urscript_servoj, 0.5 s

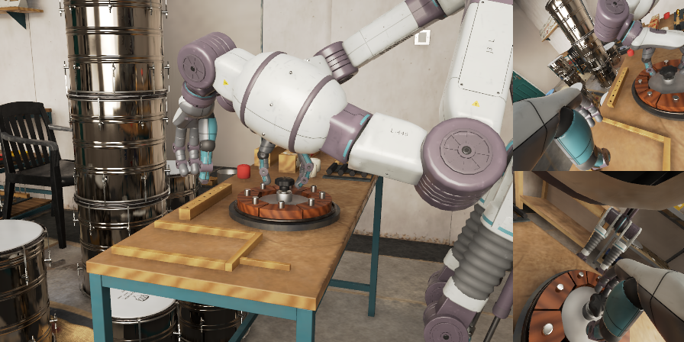R joints 71 12 -86 85 93 -100 -113, 474 99 90, 0 0 -100, -99 -13 0, 62, tips 21 16 153, 34 99 155, 9 100 154. L joints 16 35 9 110 58 -83 -32, 571 386 165, 0 0 -100, -76 64 0, 57, tips 21 -19 153, 34 -96 155, 9 -97 155. Torso joints 540. Camera 103 1283 390, 34 -91 -22, -94 -35 1
servoj([1.2402, 0.2097, -1.4948, 1.4866, 1.6177, -1.7447, -1.9709]) # right
rq_move(121) # right
set_thumb([0.021, 0.016, 0.153]) # right
set_index([0.034, 0.099, 0.155]) # right
set_middle([0.009, 0.100, 0.154]) # right
servoj([0.2754, 0.6085, 0.1543, 1.9214, 1.0118, -1.4411, -0.5636]) # left
rq_move(134) # left
set_thumb([0.021, -0.019, 0.153]) # left
set_index([0.034, -0.096, 0.155]) # left
set_middle([0.009, -0.097, 0.155]) # left
set_torso([0.540])

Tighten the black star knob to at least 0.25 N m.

servoj([1.2401, 0.2100, -1.4949, 1.4870, 1.6175, -1.7447, -1.9699]) # right
rq_move(177) # right
set_thumb([0.021, 0.031, 0.153]) # right
set_index([0.034, 0.085, 0.155]) # right
set_middle([0.009, 0.086, 0.154]) # right
